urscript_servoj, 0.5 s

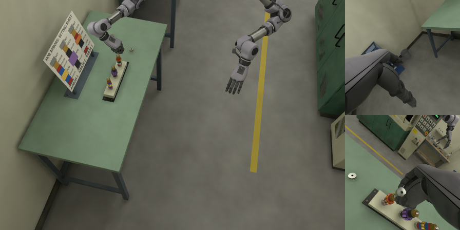R joints 26 19 67 51 -110 -111, 462 -343 195, 0 0 -100, -36 93 0, 22, tips 15 27 124, 22 64 125, 5 64 125, -12 42 56, -28 40 51. L joints -24 56 122 30 -54 33, 408 432 305, 0 0 -100, -100 0 0, 96, tips 15 12 123, 26 -105 124, 5 -106 125, -16 -106 122, -40 -102 103. Torso joints 738. Base. Camera 1473 570 1677, -45 -21 -87, -48 88 3
servoj([0.4588, 0.3323, 1.1622, 0.8977, -1.9211, -1.9396]) # right
rq_move(196) # right
set_thumb([0.015, 0.027, 0.124]) # right
set_index([0.022, 0.064, 0.125]) # right
set_middle([0.005, 0.064, 0.125]) # right
set_ring([-0.012, 0.042, 0.056]) # right
set_little([-0.028, 0.040, 0.051]) # right
servoj([-0.4109, 0.9699, 2.1240, 0.5274, -0.9338, 0.5699]) # left
rq_move(0) # left
set_thumb([0.015, 0.012, 0.123]) # left
set_index([0.026, -0.105, 0.124]) # left
set_middle([0.005, -0.106, 0.125]) # left
set_ring([-0.016, -0.106, 0.122]) # left
set_little([-0.040, -0.102, 0.103]) # left
set_torso([0.738])
set_base([0.000, 0.000, 0.0000])

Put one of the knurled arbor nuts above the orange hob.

servoj([0.4759, 0.3175, 1.0782, 0.8625, -1.8743, -1.9952]) # right
rq_move(235) # right
set_thumb([0.017, 0.043, 0.120]) # right
set_index([0.021, 0.056, 0.123]) # right
set_middle([0.005, 0.056, 0.122]) # right
set_ring([-0.012, 0.043, 0.056]) # right
set_little([-0.028, 0.040, 0.050]) # right
servoj([-0.4101, 0.9689, 2.1239, 0.5277, -0.9344, 0.5692]) # left
